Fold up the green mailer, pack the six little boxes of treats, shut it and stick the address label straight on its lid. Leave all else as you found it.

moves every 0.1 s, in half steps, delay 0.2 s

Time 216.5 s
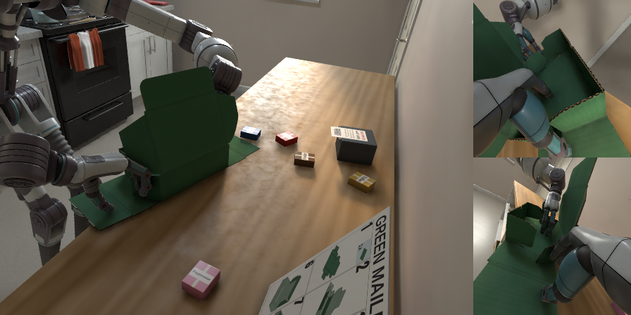C532 R441628415526595519577468555063t521515653i530599655m505598655e304618397 L484633470515598485555504583112t526510651i529386657m506370655e464576605

R516504541495516504500m501506500
R520502529495512504500
R523500524497510505500i500499501m502507500 Li502496500
R525498521497508505500m502507500
R525500516495504504500m501507500 Li503495499
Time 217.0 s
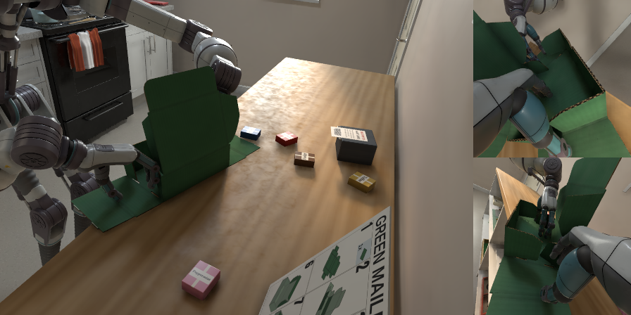C532 R444629423526595515584470544065t521515653i530602654m506599654e305623402 L485634470516598486554503584115t526511651i528382656m506370655e464576605

R521502512496502503500 Lt499498500i503495498
Li503494498
R504504500m500501500
R504504497500500500500m500499500
Li501499500
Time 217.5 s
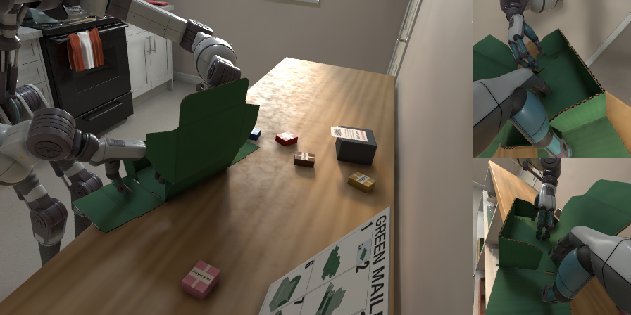C532 R448629425525596512586472543067t521515653i530601655m507605654e309624403 L484634470516598487554502584118t525511651i530376655m506370655e464576605

R503502499m499498500 Li501501500
Rm499498500 Lt499498501i501502501
R501502498m499498500 Li500503501
Lt498497501i500504501
Rm500499500
